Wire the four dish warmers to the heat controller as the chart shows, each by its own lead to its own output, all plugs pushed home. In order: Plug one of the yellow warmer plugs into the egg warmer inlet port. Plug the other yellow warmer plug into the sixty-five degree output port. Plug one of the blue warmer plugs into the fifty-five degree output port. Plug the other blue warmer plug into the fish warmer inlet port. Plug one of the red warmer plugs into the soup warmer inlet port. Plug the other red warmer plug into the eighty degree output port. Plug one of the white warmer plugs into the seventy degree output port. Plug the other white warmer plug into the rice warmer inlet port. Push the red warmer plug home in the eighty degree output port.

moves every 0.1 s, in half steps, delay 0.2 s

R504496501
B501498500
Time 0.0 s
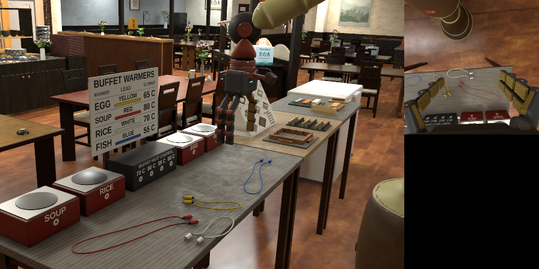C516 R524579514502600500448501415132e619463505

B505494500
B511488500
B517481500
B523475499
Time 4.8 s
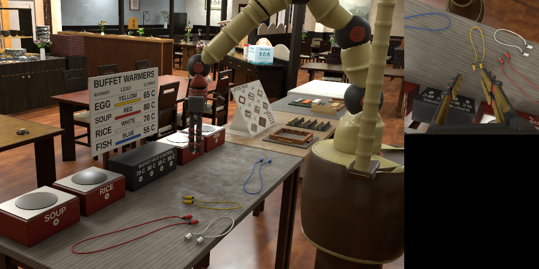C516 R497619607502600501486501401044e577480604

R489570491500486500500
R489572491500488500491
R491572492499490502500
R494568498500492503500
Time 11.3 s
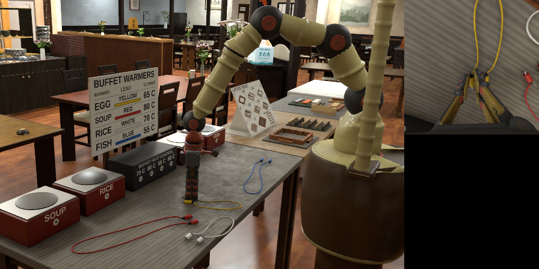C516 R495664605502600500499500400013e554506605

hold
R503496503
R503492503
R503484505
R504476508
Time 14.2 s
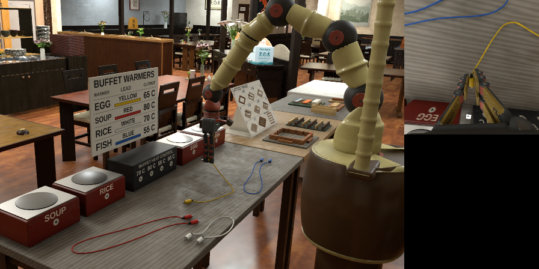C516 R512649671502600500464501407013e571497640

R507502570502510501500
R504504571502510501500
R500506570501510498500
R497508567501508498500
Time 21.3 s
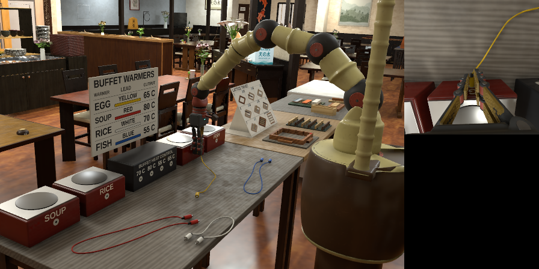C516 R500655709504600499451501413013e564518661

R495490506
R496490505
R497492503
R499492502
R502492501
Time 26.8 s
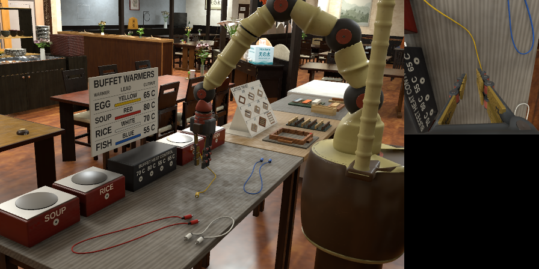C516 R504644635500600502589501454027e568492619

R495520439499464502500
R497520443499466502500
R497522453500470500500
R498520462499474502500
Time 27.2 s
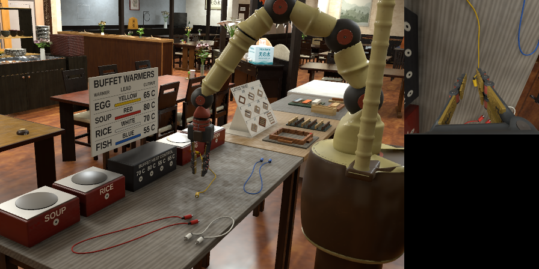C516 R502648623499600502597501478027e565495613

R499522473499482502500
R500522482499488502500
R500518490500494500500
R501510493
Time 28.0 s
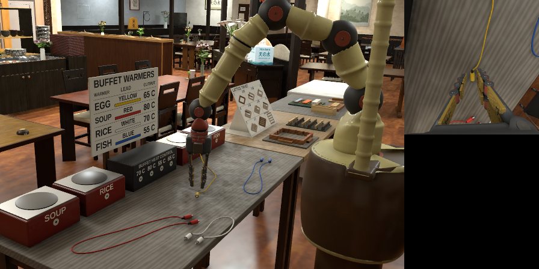C516 R501655616499600502600501492027e561499610

hold
hold
hold
R504496501
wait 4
R503500500
R501506498
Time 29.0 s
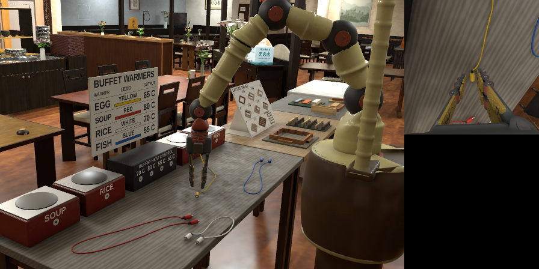C516 R501655617499600502600501492027e561499610

R504510498
R504514498
R504518498
R504520498
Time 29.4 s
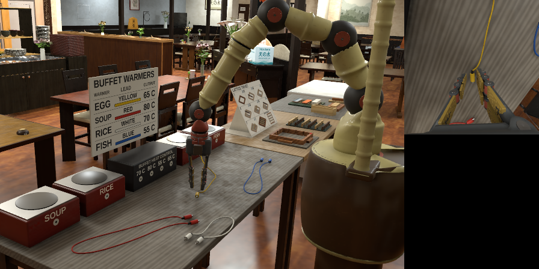C516 R501657616499600502600501492027e560501610

R504520498
R503516500
R503514500
R502506501
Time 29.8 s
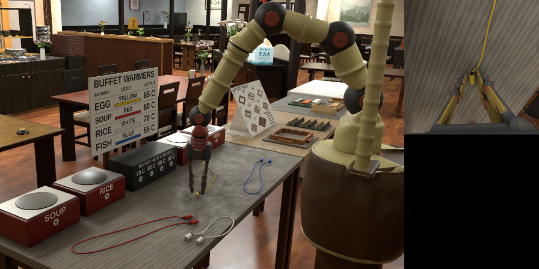C516 R502662616499600502600501492027e558504610

R502502501
hold
R502500501499498502473
hold
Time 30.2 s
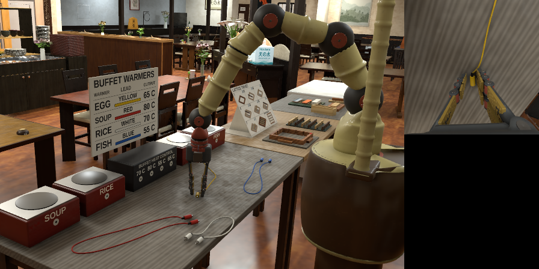C516 R501663616499600502600501492027e557505610

R502500501500500500500
hold
R500498500
hold
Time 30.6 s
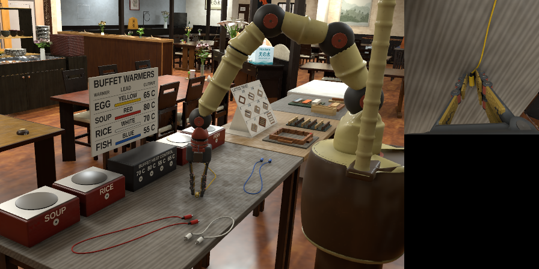C516 R501663616499600502600501493015e557505610

hold
hold
hold
hold
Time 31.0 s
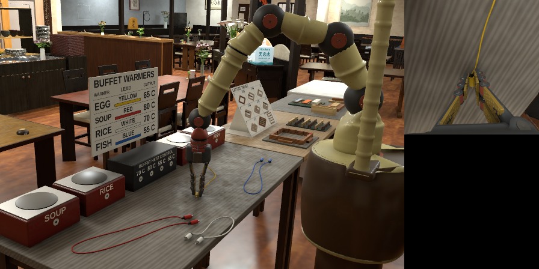C516 R501664616499600502600501493013e557505610

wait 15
R502494501
R502490501
R502484501
R503476503499502502500
R502466504500508500500
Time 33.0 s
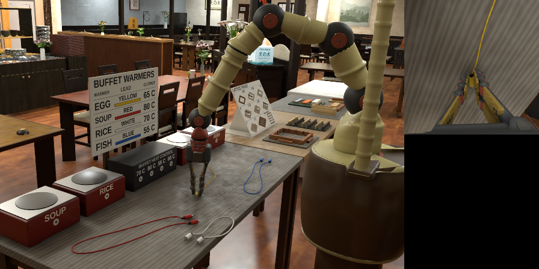C516 R501663616499600502600501493013e557504610

R502462507500512500500
R503462513500518500500
R502464520500524500500
R501466524500530500500
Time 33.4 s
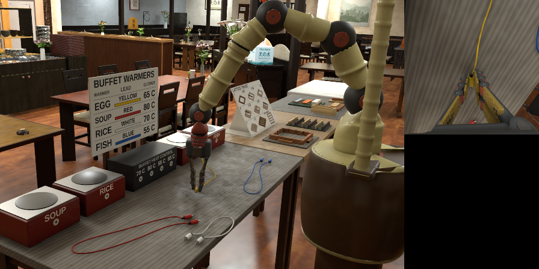C516 R501657617499600502599502487013e561500610

R501472527498534499500
R500476528500536500500
R502478530500538500500
R500482528500538500500
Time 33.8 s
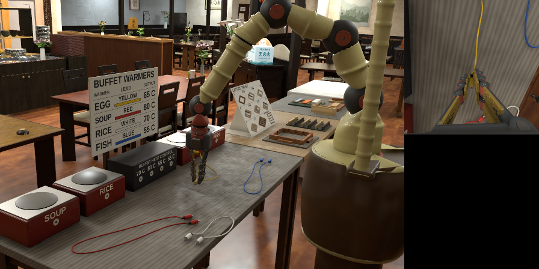C516 R501651621499600501594501466013e563497613

R500486528500538500500
R499490530501536498500
R500492528500536500500
R500494526500538500500
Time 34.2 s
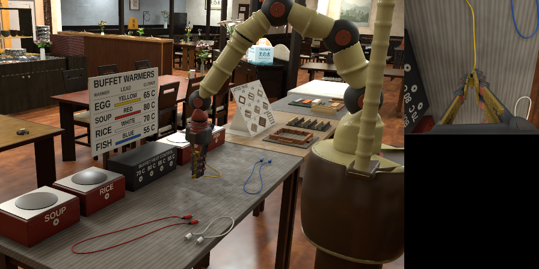C516 R500648627500600502582501443013e564496616

R501496527500538500500
R500498528500538500500
R498498527500536500500
R497496526502536501500
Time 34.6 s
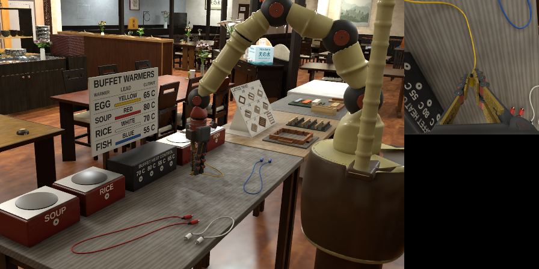C516 R499648632501600501564501424013e564497619

R498498527502538501500
R500500528500538500500
R498502527500538500500
R497502526500536500500
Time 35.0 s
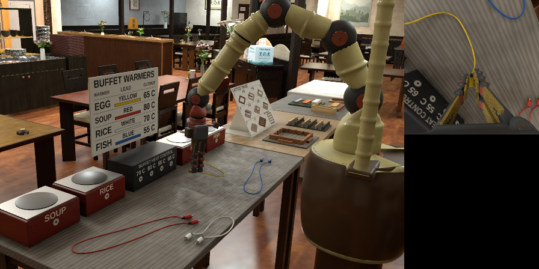C516 R498649637501600502542501409013e563498622

R496502527502536501500
R496500530500538500500
R497500532500538500500
R495502532500538500500
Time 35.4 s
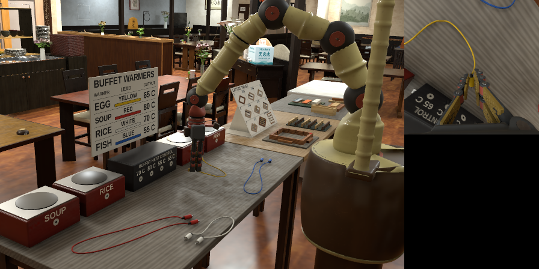C516 R497650643501600501518501402013e562499625

R492502532502536501500
R489500532502536501500
R489502532500538500500
R486502535500538500500
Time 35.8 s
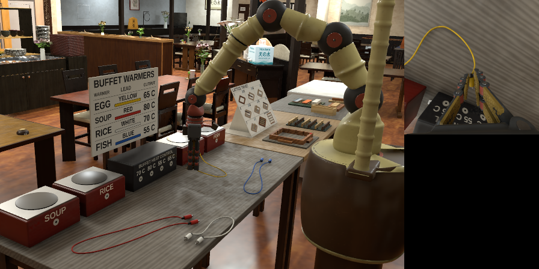C516 R495651649502600501492501400013e561502628

R484504536500536500500
R478506536500532503500
R476508535502528501500
R473506532500522500500
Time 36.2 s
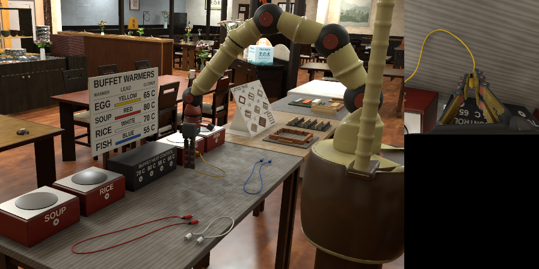C516 R491652656502600500467501406013e559506632

R473504527500516500500
R477504522
R485504516502504501500
R488500511
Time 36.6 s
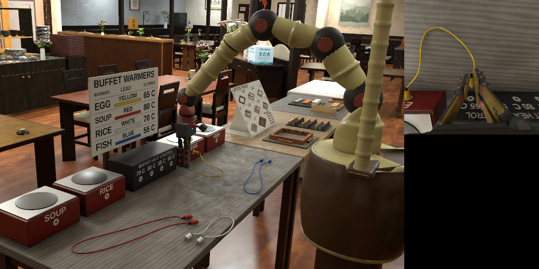C516 R485654663502600500453501411013e556511635

R493498505
hold
hold
hold
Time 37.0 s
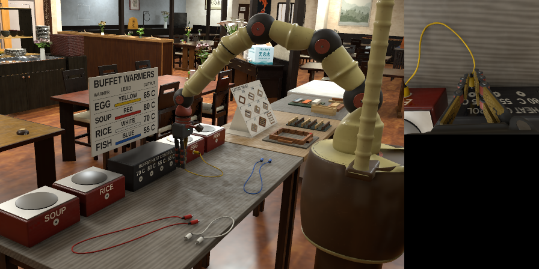C516 R482655664502600501453501412013e555513636

R502496501499502502500
R499496504
R496496505
R496496505
R496496505
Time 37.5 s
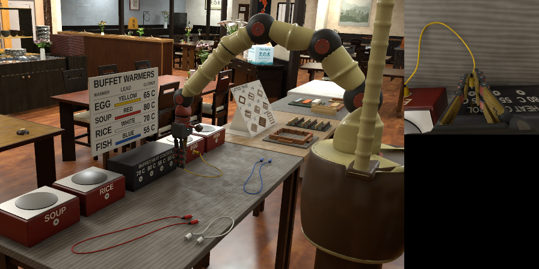C516 R482655665501600500452501412013e555513636

R495496506
R494496508500502500500
R494496508
R494496508
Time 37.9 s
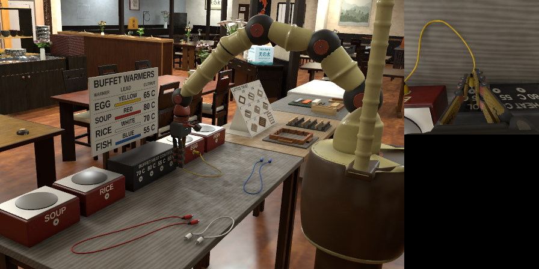C516 R480655666501600500452501412013e554514637

R494496508
R492496506
R493494505
R495494506
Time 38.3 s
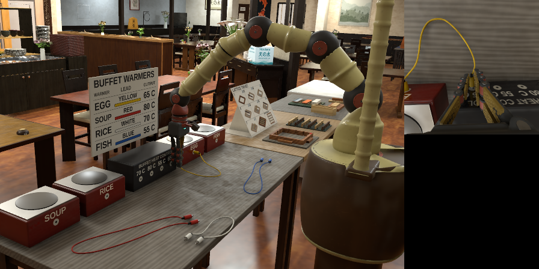C516 R478655667502600500452501413013e553516637

R495494506
hold
R496494505
hold
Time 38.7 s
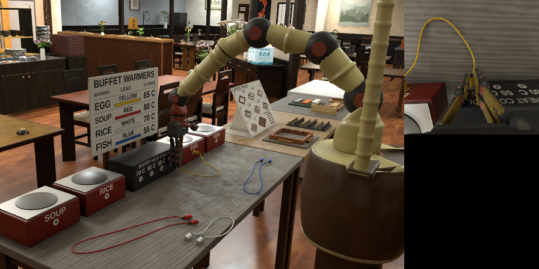C516 R478655667502600499451501413013e552516638

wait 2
R495494506
R494494508
R492492509
R490492510
R490492510
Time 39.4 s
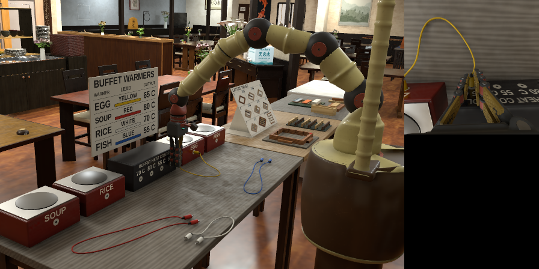C516 R478655667503600499451501413013e552517638

R490492510503500505500
R491492508
hold
R491490508
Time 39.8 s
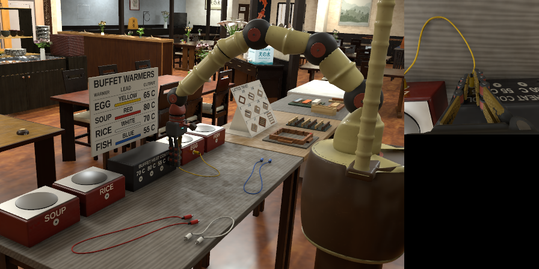C516 R477655668502600500452501413013e552517638

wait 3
R492490506
R495490506
R496492505
R496492505502502501500
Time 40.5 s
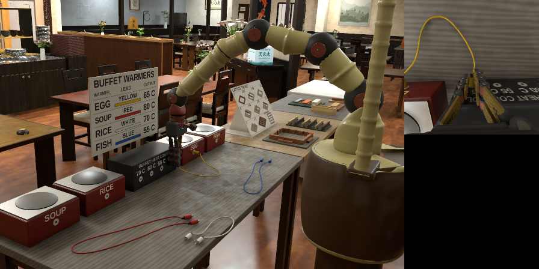C516 R477655668502600500452501413013e552517638

R499492504
R500492503
hold
hold
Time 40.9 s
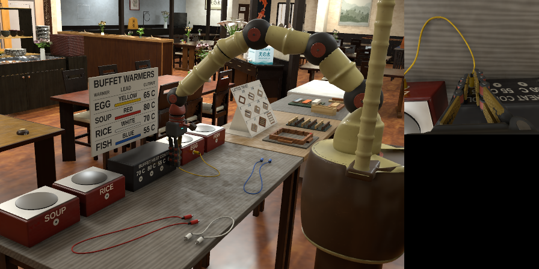C516 R477655668503600500451501413013e552517638

R500492503500500503515
hold
hold
R500492503502500501500
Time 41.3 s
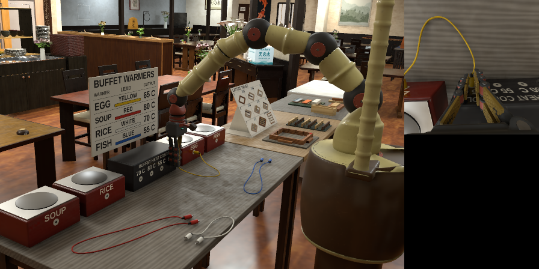C516 R477655668502600500451501413013e552517638

hold
hold
hold
hold
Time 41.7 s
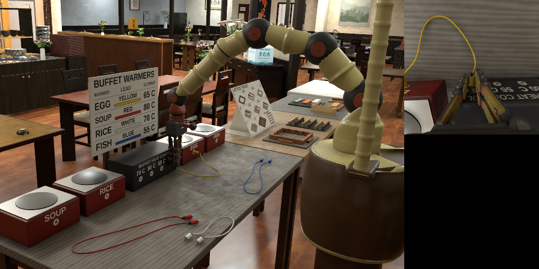C516 R476654668502600500451501413025e552517638

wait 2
R504492501
R506486499
R510476498
R512468495
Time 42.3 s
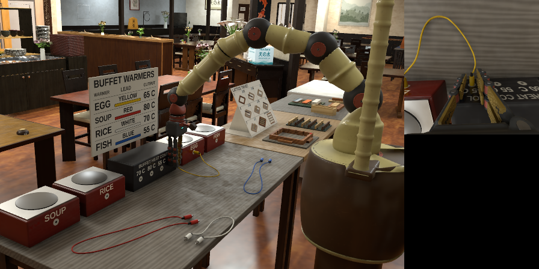C516 R476654668502600500451501413028e553516638

R519456492500502500500
R526448490500506500500
R541450487500512500500
R559462489498518499500
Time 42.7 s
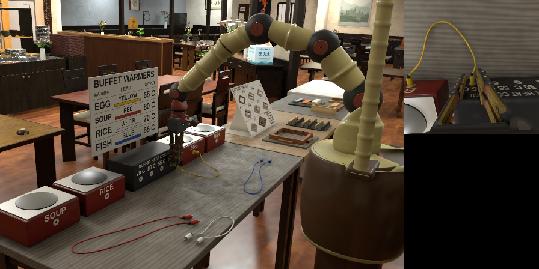C516 R479647667501600500450501413028e556509636

R575478507498526499500
R587490527498532499500
R591496541500536500500
R593498545498536499500
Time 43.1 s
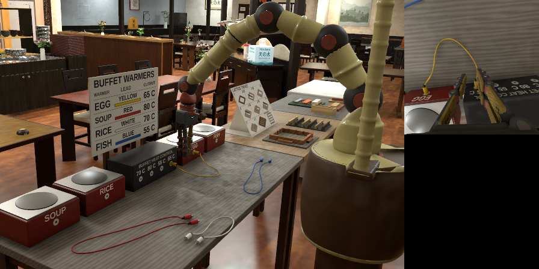C516 R491641666501600500438501421028e565500636

R591500546500534497500
R591504546500534497500
R588504547501534498500
R586500547500534500500
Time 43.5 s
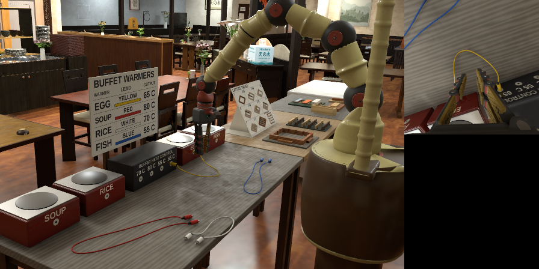C516 R508642676502600499421501438028e574495641

R586496547500534500500
R584494548501534498500
R584496548501532498500
R583498550501532498500
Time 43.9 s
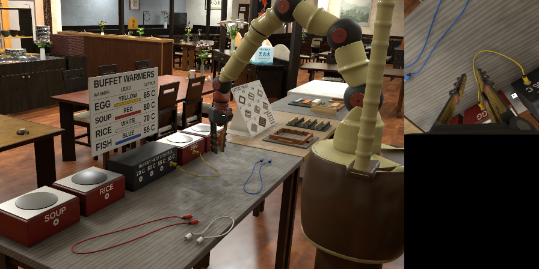C516 R525642685501600499409500459028e582491646

R582502552500534500500
R582506552500534497500
R583506550500532497500
R584504548501532498500
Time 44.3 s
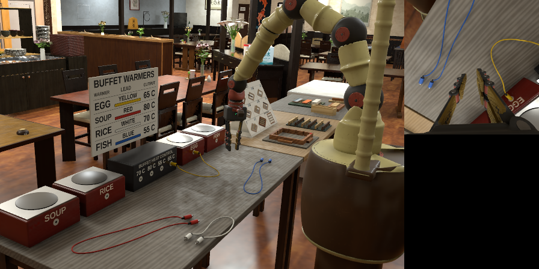C516 R541643696500600498402500481028e590490652

R584506546501534498500
R583510544501534498500
R577516545501530498500
R571520543501526498500
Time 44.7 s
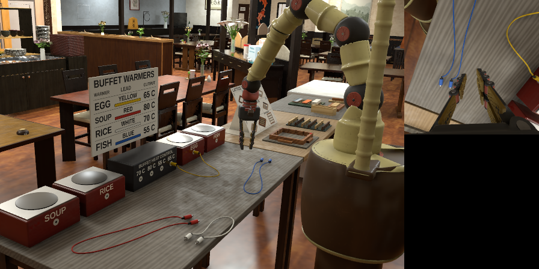C516 R558645705501600498400501504028e598490658

R558524537501522498500
R544524528501520498500
R529526516501514498500
R519526508501508498500
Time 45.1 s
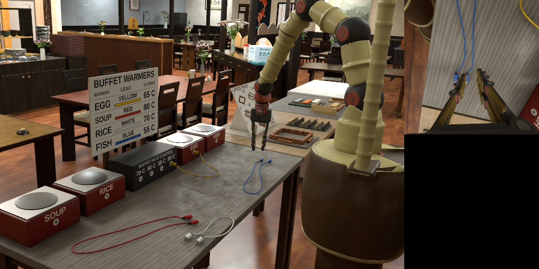C516 R571649714500600497402501522028e603493664

R510522500
R504514498502502501500
hold
R503498497
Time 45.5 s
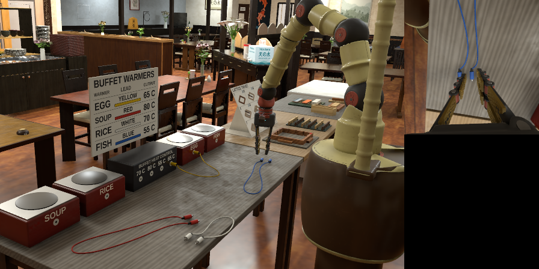C516 R575655716501600497404502527028e603496667

hold
hold
hold
hold
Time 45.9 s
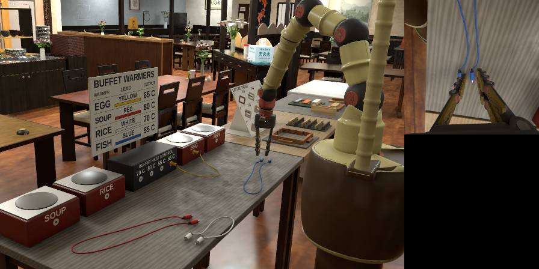C516 R575655716500600498404501528028e604497667

R500496497
R498496496
hold
R498496496
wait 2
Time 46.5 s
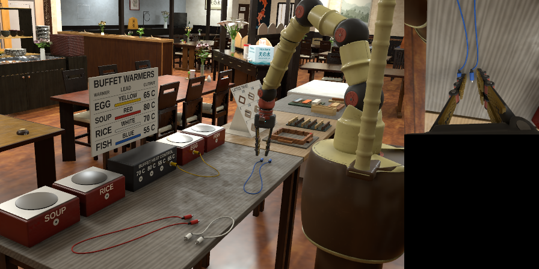C516 R574655716500600498404501528028e603496667

hold
R501498498
R500502497
R500506497
R501508496
R501512496
R501518496
